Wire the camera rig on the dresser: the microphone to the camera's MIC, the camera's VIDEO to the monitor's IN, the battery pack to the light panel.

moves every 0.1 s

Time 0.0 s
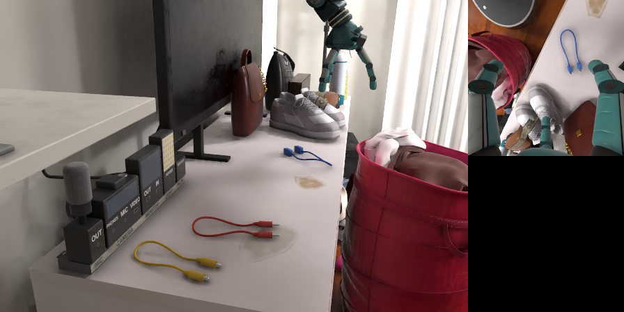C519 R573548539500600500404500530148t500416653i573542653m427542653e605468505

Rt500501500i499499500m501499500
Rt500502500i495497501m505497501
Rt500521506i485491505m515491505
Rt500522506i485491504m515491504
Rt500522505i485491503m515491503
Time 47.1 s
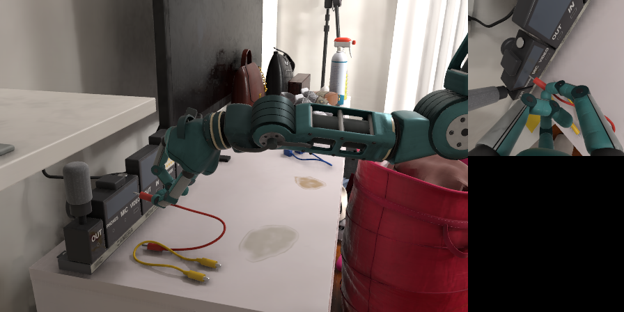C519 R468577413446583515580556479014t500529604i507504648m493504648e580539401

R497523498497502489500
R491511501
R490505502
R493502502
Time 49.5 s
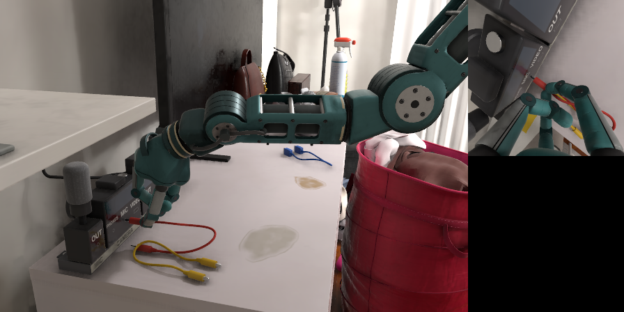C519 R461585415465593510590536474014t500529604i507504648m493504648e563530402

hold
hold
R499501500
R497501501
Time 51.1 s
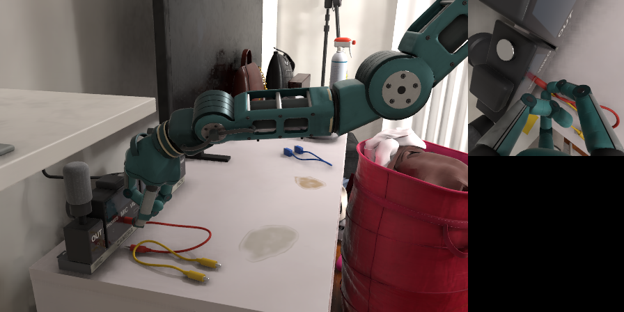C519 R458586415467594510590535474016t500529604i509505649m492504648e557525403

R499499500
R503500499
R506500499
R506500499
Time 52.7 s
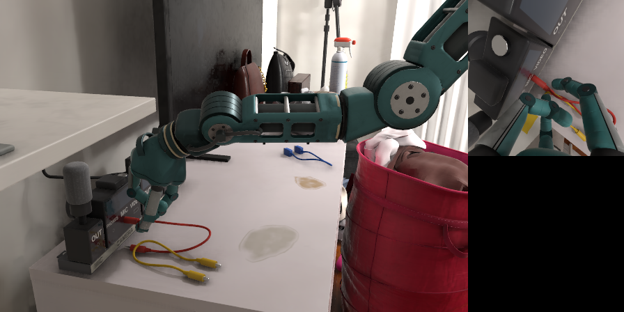C519 R460586415465593510590536474030t500529605i517510652m483510652e561528403

hold
Rt500500501
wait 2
R500494500
R501488500
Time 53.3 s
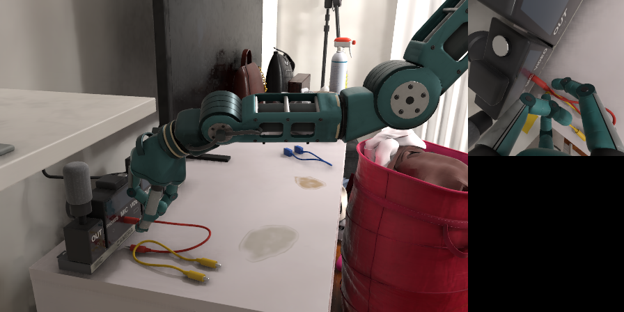C519 R460585415465593510590536474030t500530607i517510653m483510652e561528403

R502481499
R504477500502500501500
R506472503509499505500
R509470507518497510500
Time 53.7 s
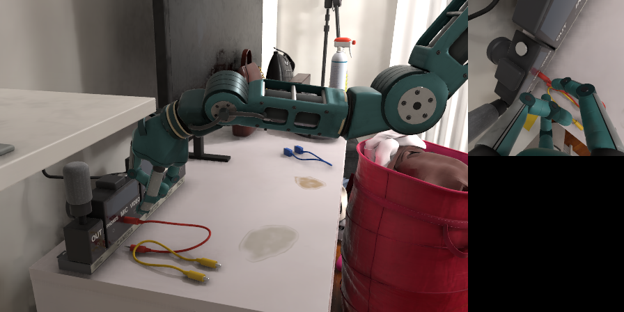C519 R461575416462591515588540477030t500530606i517510653m483510652e565531402

R509468510527496513500
R507467511533495514500
R506467509536493513500
R506468506537492511500
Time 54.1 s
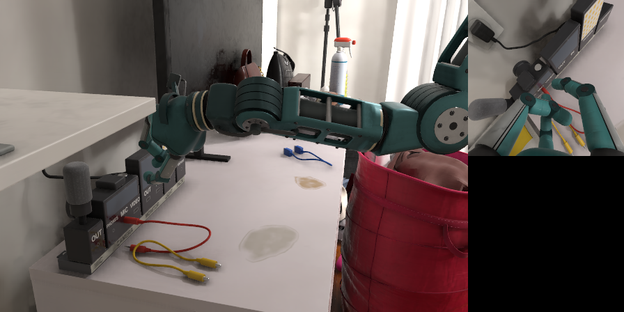C519 R464561421444569547580560506030t500530607i517510653m483510652e576537399

R505469502537492509500
R504471496537490507500
R502475488534486506500
R501479480528480505500
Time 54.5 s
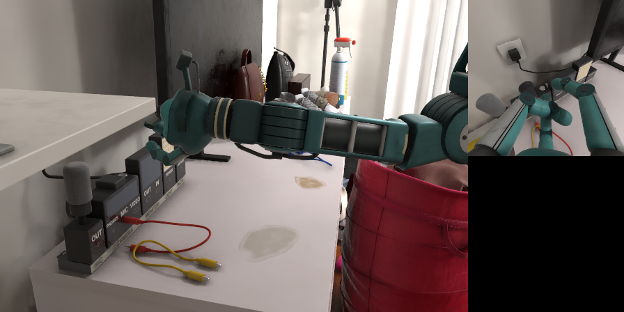C519 R465547420430532564569554548030t500530607i517510653m483510652e583540398

R500485471520473505500
R500489466516469503500
R502496466520472500500
R504502470528478497500
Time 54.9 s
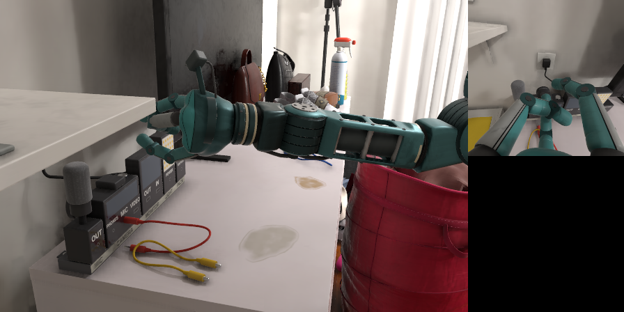C519 R465542406409514538540537584030t500530606i517510653m483510652e591542401

R504507475533483496500
R504511479535486494500
R505515483535488493500
R506517486535489491500
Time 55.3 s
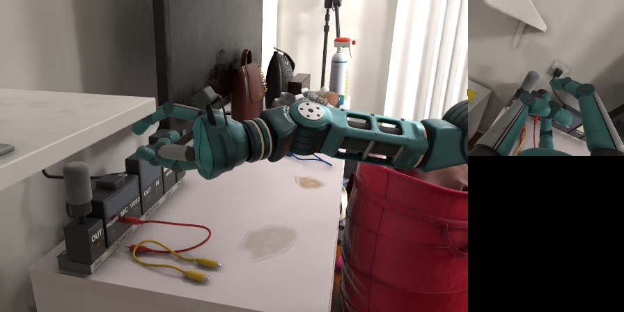C519 R467546396403506522521488597029t500530607i517510653m483510652e593543401

R507521488535489489500
R509526489534489486500
R511533489528487481500
R513538490522485475500
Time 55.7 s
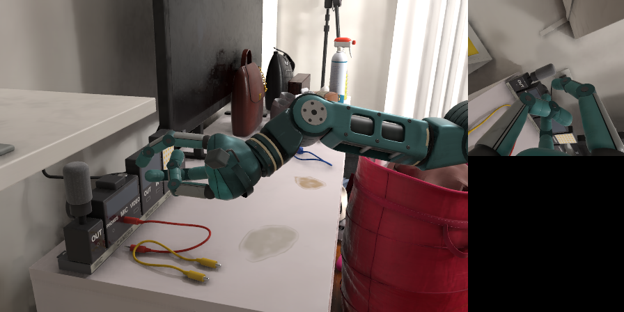C519 R470558390402518510498442582030t500530606i517510653m483510652e592543401

R516539493519485470500
R517538496518487468500
R518535499516488467500
R517531501514490467500
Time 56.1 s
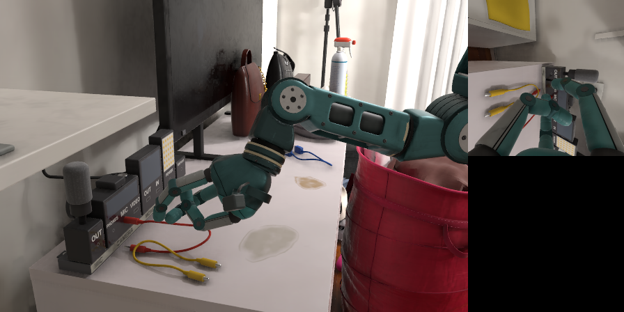C519 R478575388418557502455434560029t500530607i517510653m483510652e583540400

R515525502512492470500
R511520502510494474500
R509515502508495477500
R506510501506497480500
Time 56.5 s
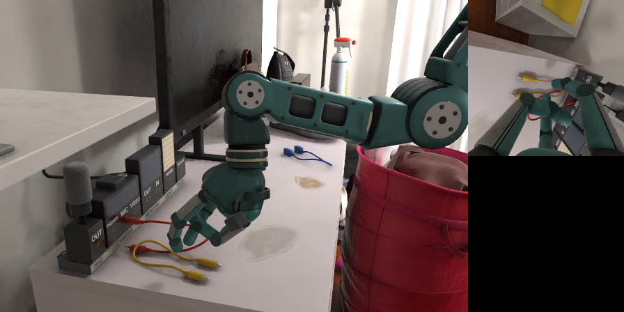C519 R484585390445583506427449545030t500530606i517510653m483510652e569533398

R504505501503498488500
R501502500501499495500
hold
hold
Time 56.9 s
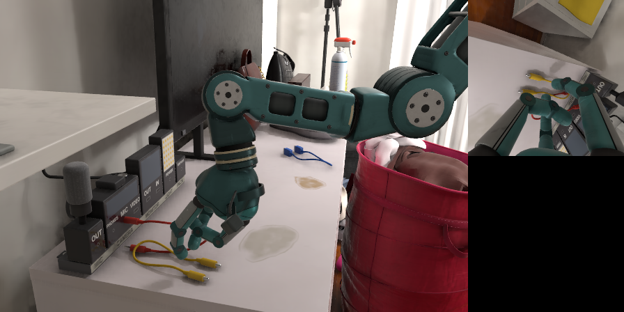C519 R485586390455589507421456542029t500530607i517510653m483510652e563530398

R502506498501500492500
R503512497501499485500
R502512497501499483500
R502512497501499483500
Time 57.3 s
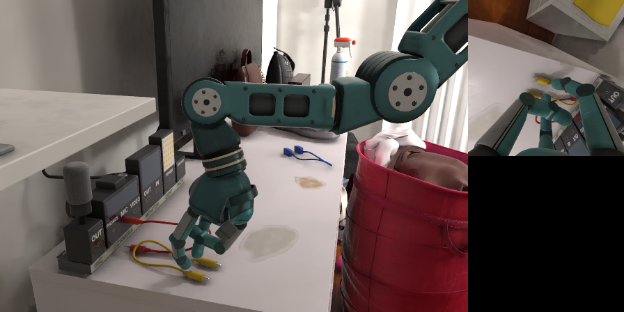C519 R487590389470595508414469541029t500530607i517510653m483510652e554523397

R502510498501499487500
R502510499
R502510500
R501508500
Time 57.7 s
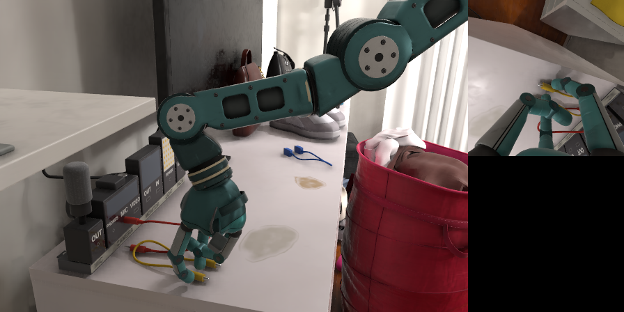C519 R488595388481598509411479540030t500530606i517510653m483510652e545513396

R500505501
hold
hold
hold
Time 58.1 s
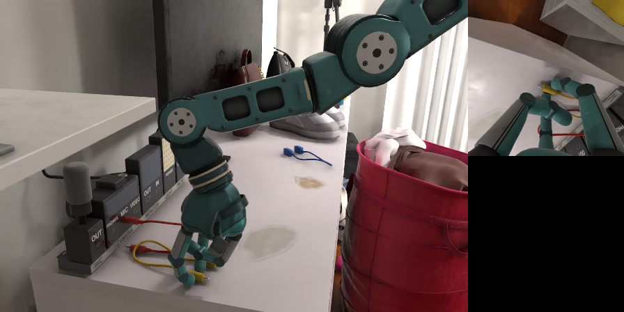C519 R487596389481598509411479540029t500530607i517510652m483510652e544512396

Ri501501501m500500501
Ri489494496m511494496
Ri488493494m512493495
hold
Ri493496497
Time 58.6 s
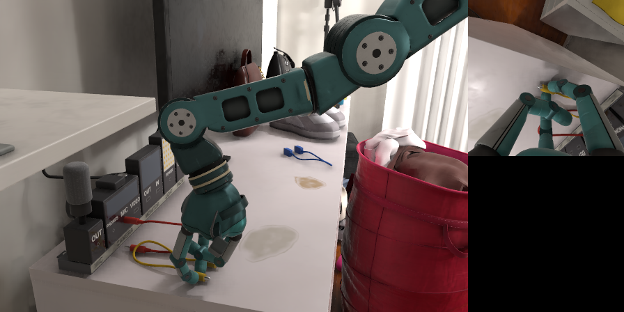C519 R487596389481598509411479540020t500530606i511506650m489507651e544512396

Ri494497497
hold
Rt500499498
Rt500499497
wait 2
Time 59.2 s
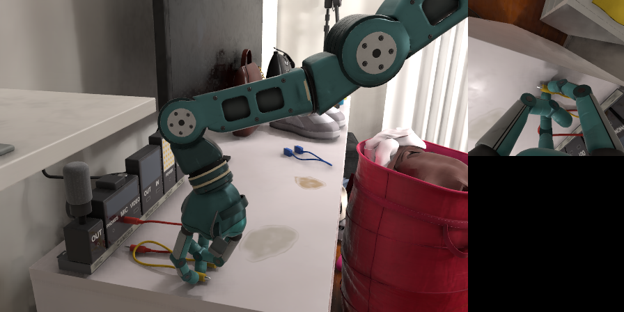C519 R488596389481598509411479540020t500529604i511506650m489507651e544512396

hold
R500496499
R500490499
R500483500
R501481501
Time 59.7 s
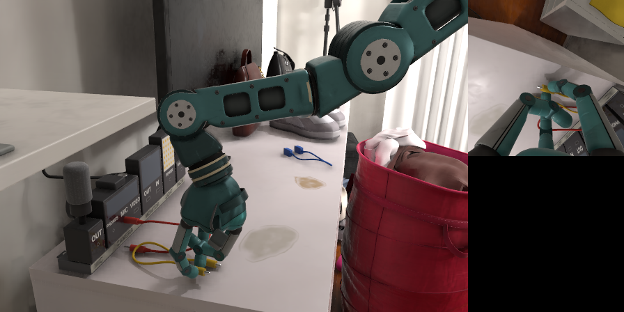C519 R488592388481598509411479540020t500529604i511506650m489507651e546515396

R501486501
hold
Rt500500499
hold
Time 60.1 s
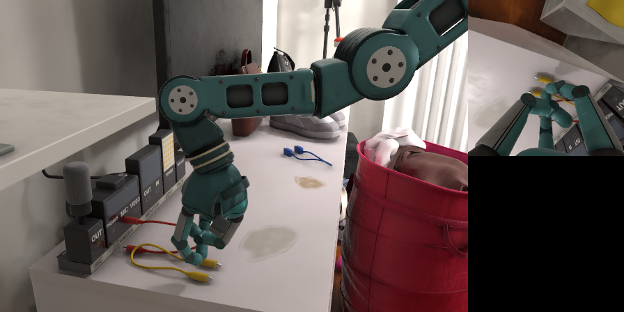C519 R488589389481598509411479540013t500529603i507504648m493504648e548516396

hold
hold
Rt500500501i510506504m490506504
hold
Rt500501502
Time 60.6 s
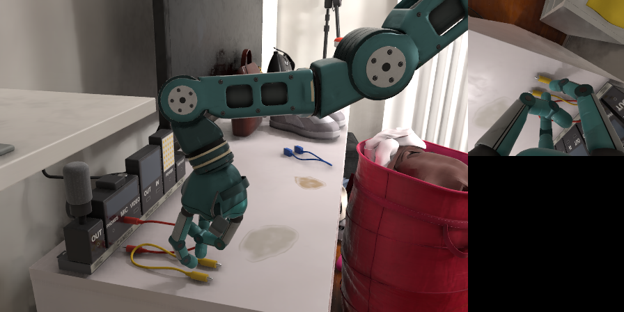C519 R488589389481598509411479540025t500529604i515509651m485508652e548516396

Rt500501502
hold
Rt500499498
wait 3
R502508499500496500500
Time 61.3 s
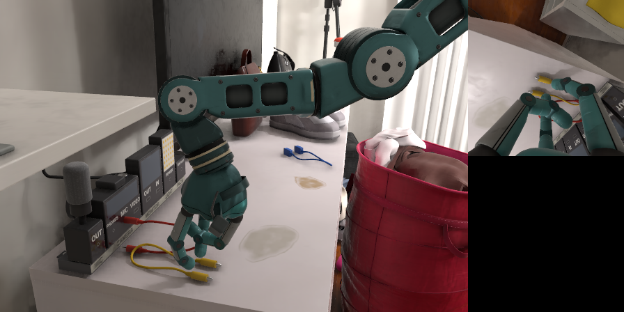C519 R488589389481598509411479540028t500528603i517510652m483510652e548516396

R503515499500493500500t500500501
R502516499500494500500
R500513500t500501502
R500510500t500501502
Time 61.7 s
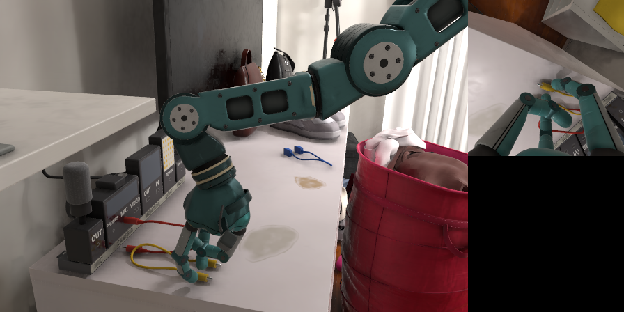C519 R489595388480598507408479533028t500529604i517510652m483510652e546515395

R500506501t500501502
R500503500
Rt500500501i500500501m499501501
hold
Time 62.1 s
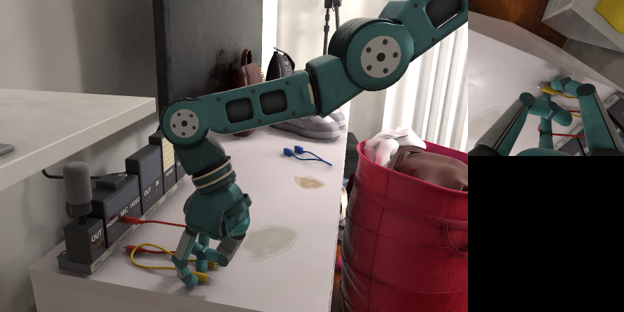C519 R488596388480598507408479533029t500530606i517510652m483510652e545513395

Ri501500502m498501502
Ri494496500m506496500
R501503501
Ri494496500
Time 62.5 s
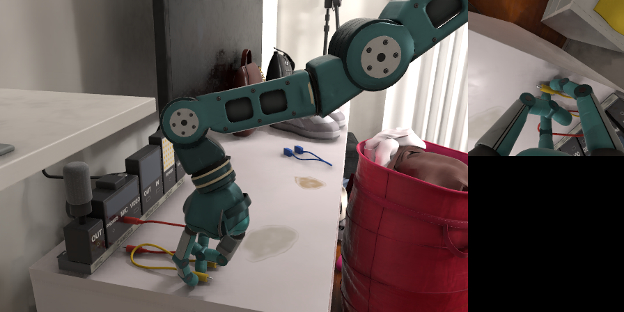C519 R488596388480598507408478533024t500529607i514508653m486508653e545513395

Ri494496500m504498500
Ri494496500
Ri494496500
Ri492496498
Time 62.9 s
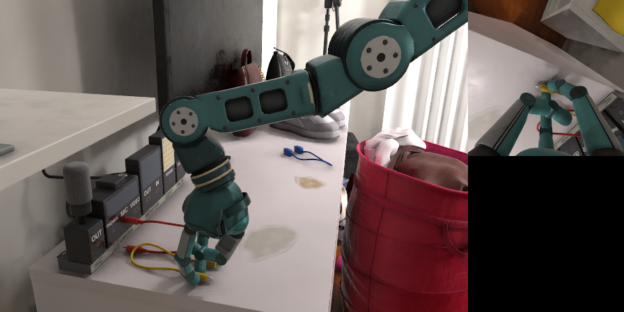C519 R488595388479598507408478533021t500529607i510506654m487508654e545513395

Rt500500499i492495497
Rt500500498i491495495
Ri492496495
Ri494497496
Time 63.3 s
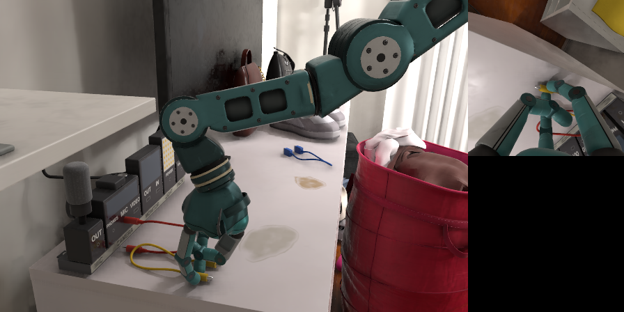C519 R488595388479598507408478533020t500529605i509505653m487508654e545513395

Rt500500501i496498496
hold
R503504501
R503499500t500499497i495497496
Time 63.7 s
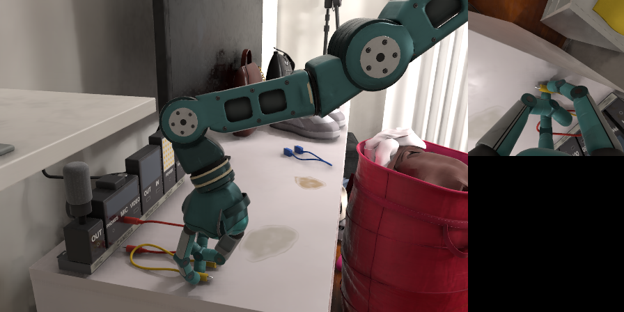C519 R488596388479598507408478533020t500529606i510506652m487507653e545513395

R503494500i494496496
R501485500i493496498
R500480500i495497500m504498499
R501486500i501501503
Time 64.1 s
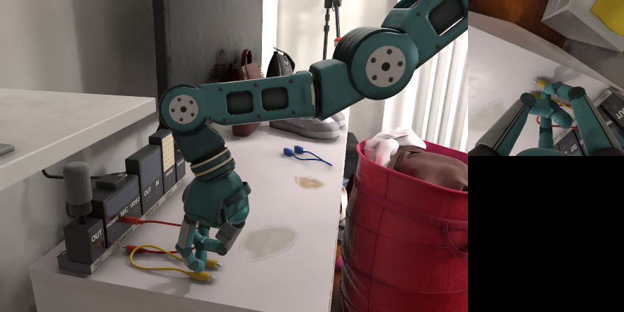C519 R488590388480598507408479533014t500528603i504502650m489506653e548516396

R501495500t500500501i504502502
Rt500501502i504503502
Ri503502501
Rt500501502
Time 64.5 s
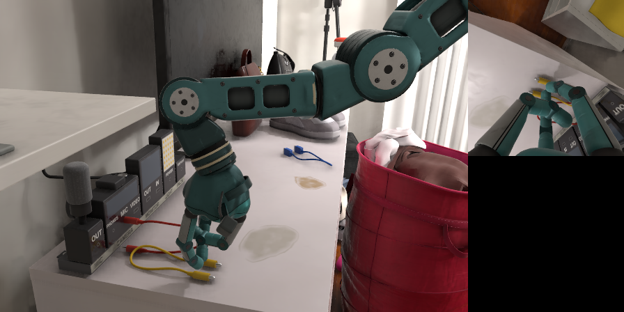C519 R489589388480598507408479534016t500529604i508504652m490506653e548517396

hold
Rt500499499i506504500m494503500
Rt500499498
Rt500499498i506504500m494504500
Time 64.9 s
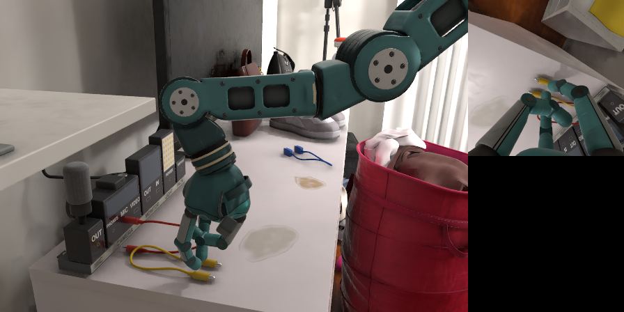C519 R489589388480598507408479534022t500529604i512507652m487507653e548517396

Ri505503500m496502500
hold
Rt500500501
hold
Rt500501502
Rt500501502
Rt500501502
hold
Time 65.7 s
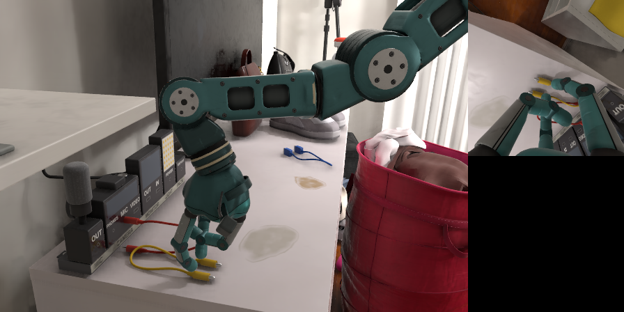C519 R488589388480598507408479534029t500530606i517510653m483510653e548517396

hold
R494507502501497502500
R489514504502494505500
R491515504501495504500
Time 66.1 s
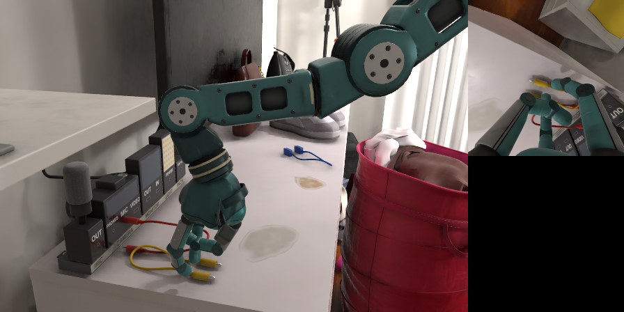C519 R486593389476597508407475528029t500530606i517510653m483510653e547515395

R497512502
R499508501
R500507500
hold
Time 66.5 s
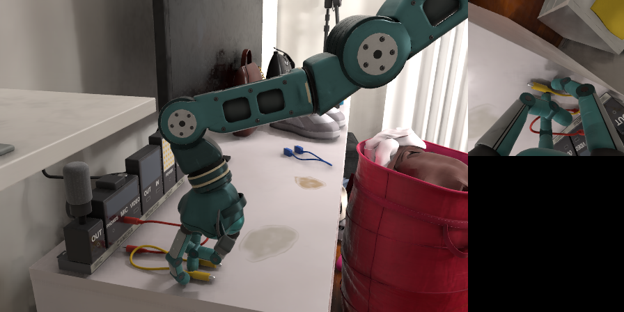C519 R485596390475597507407474528029t500530606i517510652m484509652e544512396

Rm499501500
Rm498501500
hold
Ri494496500m506496500
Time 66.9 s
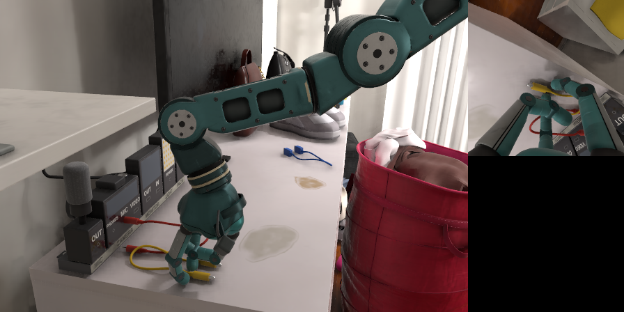C519 R485596390475597507407474528029t500530606i516509652m483510652e544512395

Ri488493494m512493494
hold
hold
Ri496498498m504498498
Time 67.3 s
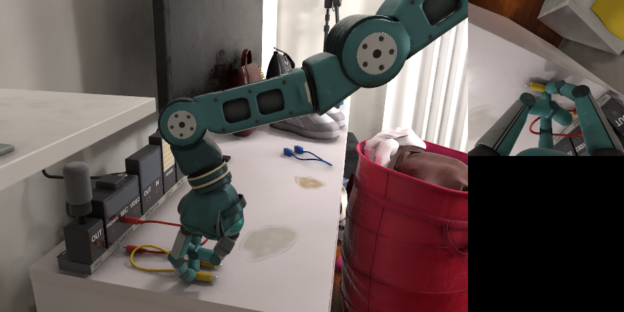C519 R485596390475597507407474528015t500530606i507504648m492505648e544512396

Ri498499499m502499499
Rt500499498m502499500
Rt500499497
hold
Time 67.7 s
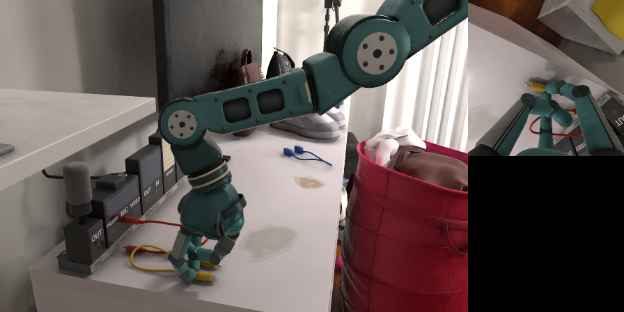C519 R485596390475597507407474528014t500529604i507504648m492505649e544512396

hold
R500496500
R500490500
R500483500t500500501i497499498
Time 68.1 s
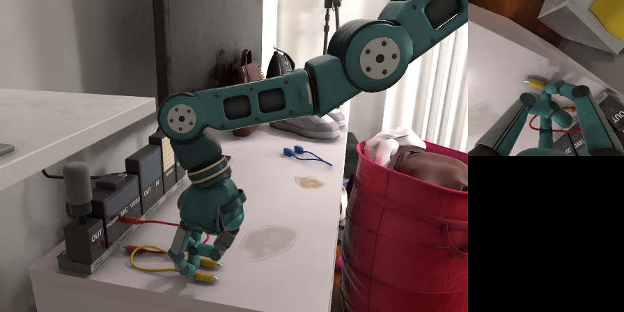C519 R485593390475597507407474528014t500529603i507504648m493504649e545514396

R501480500t500501502i498499499
R501486500t500501503
Rt500500501i498499499
Rt500499498
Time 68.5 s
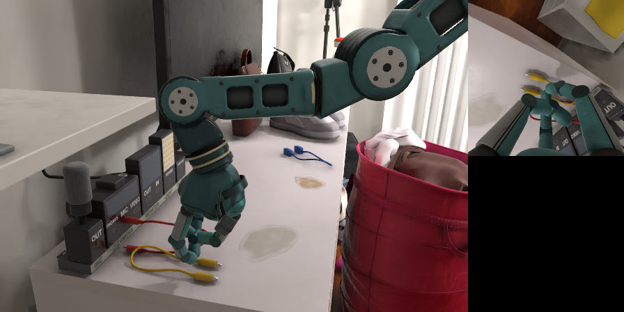C519 R485589390475597507407474528014t500529606i507504648m493504649e548516396

hold
Rt500499498
Rt500500499
Ri507504505m494504504
Rt500500501
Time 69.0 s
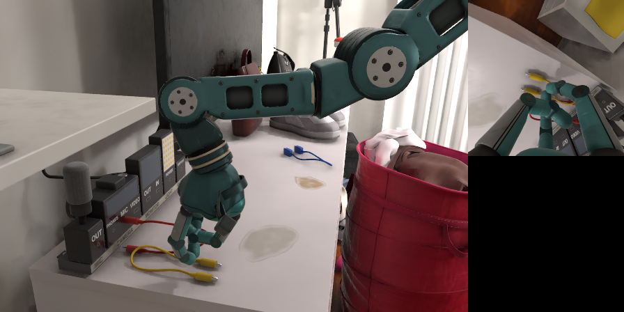C519 R485589390475597507407474528017t500529603i509505650m490506650e548516396

Rt500500501
Rt500500502
Rt500501502
hold
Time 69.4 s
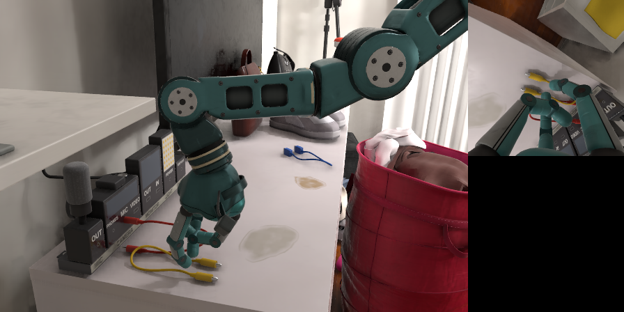C519 R485589390475597507407474528023t500529606i513508653m487508652e548516396

Rt500500498
Rt500499497
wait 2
R501500501505490505500
R503500503509479510500t500500501
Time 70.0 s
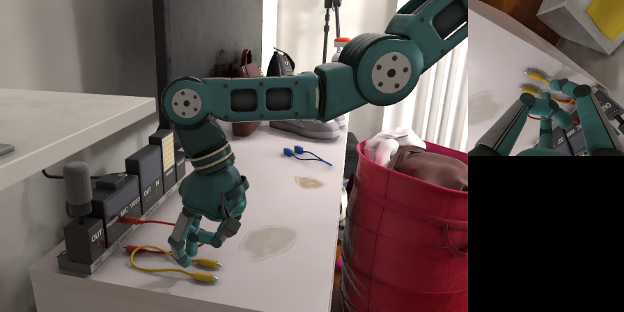C519 R485589390470595509407469518023t500528603i513508653m487508652e549518395

R506500505510471511500
R506498505509467510500t500501502
R505498506509464505500t500501502
R504498506510463500500t500501503
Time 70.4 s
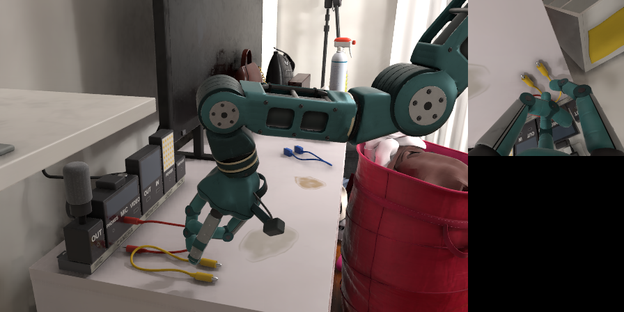C519 R487588392457590502414460468023t500529605i513508653m487508652e562529394

R503498504510463498500
R503497503511464497500t500500501
R503497503511464497500
R503497502511464497500t500500499
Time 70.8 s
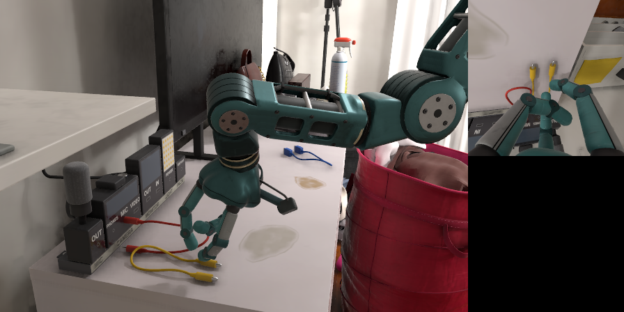C519 R488587394462592494442471423024t500530607i513508653m487508652e565531394

R502498502512464496500
R500498501513464495500
R498498499515465495500
R498499497516466495500t500500501
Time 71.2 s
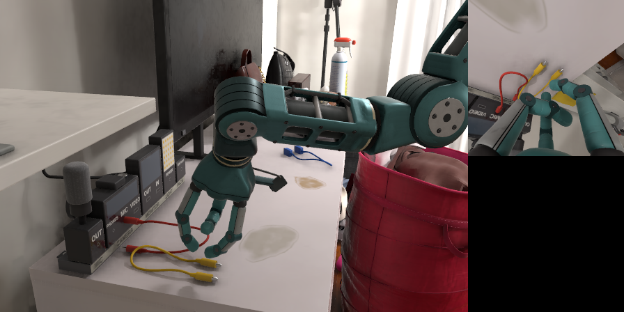C519 R488586394472596496488492401024t500530606i513508653m487508652e567532392

R498499496517466496500
R498499496518466498500
R498500496519467500500
R497501495519467501500
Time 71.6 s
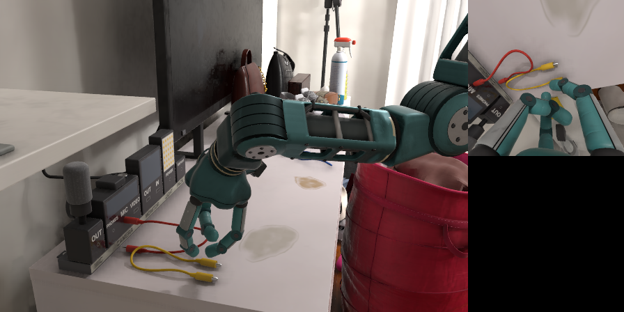C519 R488586392474596509536518409024t500530607i513508653m487508652e571534390

R496502494520468503500
R496502494521469505500t500500499
R498504494520470507500
R498503495518471508500
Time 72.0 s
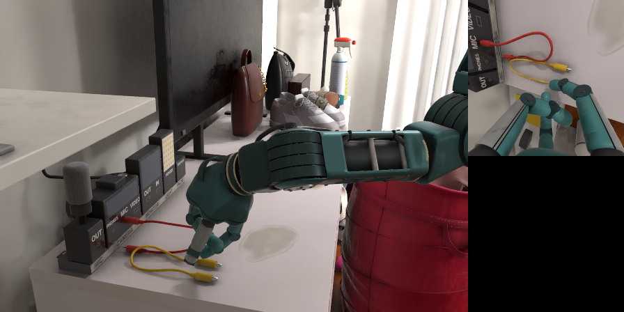C519 R486587390461589522569544442024t500530606i513508653m487508652e581539390

R499503496515475508500
R498503496511480508500t500500501
R499502498506488506500
hold
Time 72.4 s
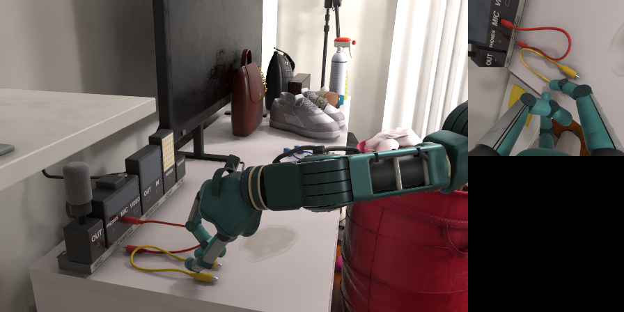C519 R485587389448582523575557467024t500530607i513508653m487508652e589542393

R500500500
R500500500500500500500t500500499
R500500500
hold
R499502500
R497509501t500500501
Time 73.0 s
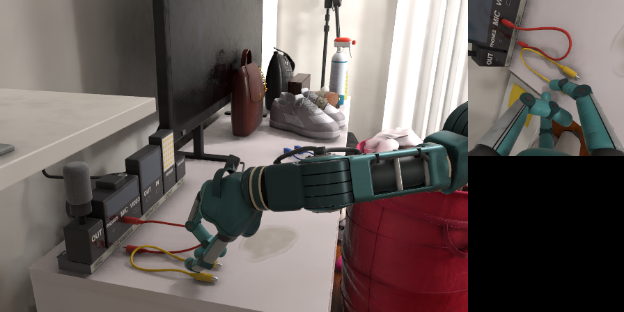C519 R485588389447582523575557468024t500530606i513508653m487508652e590542393

R496517502
R495517503
R496514502
R498509501t500500499
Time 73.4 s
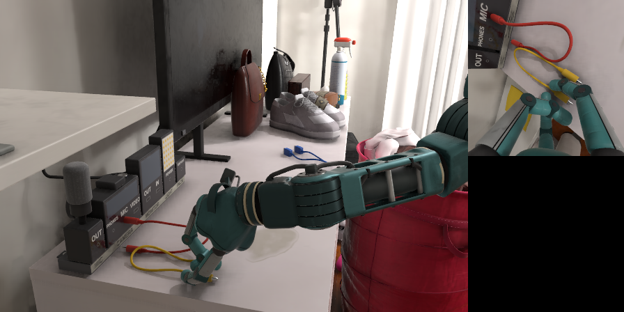C519 R483594390448582523575557467024t500530607i513508653m487508652e587541392

R500506500
R501504500
Ri502501501m498501501
Rt500500501i503502501
